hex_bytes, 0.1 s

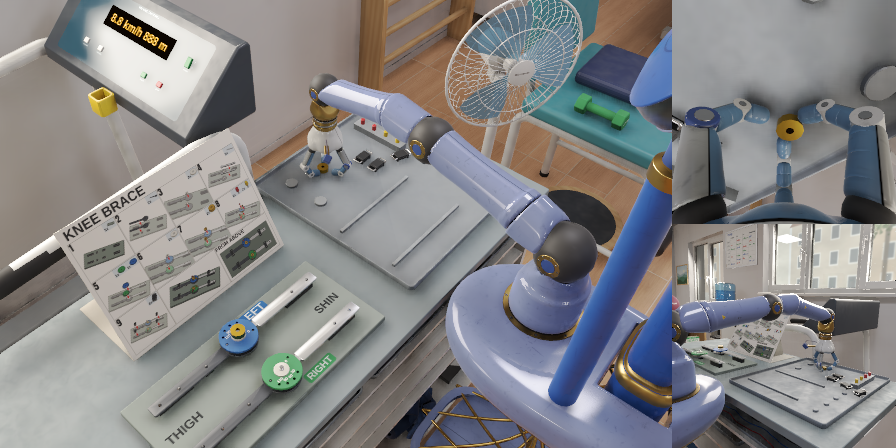R -16 1132 1283, 0 100 0, -90 1 43, 36, tips 0 -26 133, 22 13 133, -23 13 133. Base. Camera 1138, 1 72 69, 100 -1 0

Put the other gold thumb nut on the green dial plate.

7FF80F804802800799BC4800800800800800800800800800800800800
